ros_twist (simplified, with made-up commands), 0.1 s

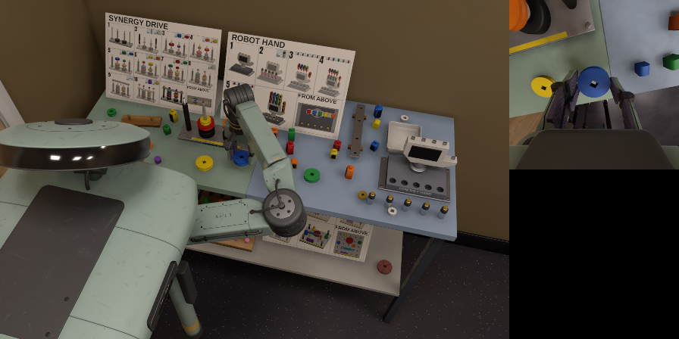R 604 -152 71, 0 0 -100, -24 -97 0, 52. Base. Camera -271 -419 1175, 60 15 -79, 25 -97 0

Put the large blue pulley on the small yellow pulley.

twist: {linear: {x: 0.078, y: 0.114, z: 0.162}, angular: {x: -0.01, y: -0.02, z: -0.68}}
gripper: {position: 0.043}
cmd_vel: {linear: {x: 0.000, y: 0.000}, angular: {z: 0.00}}
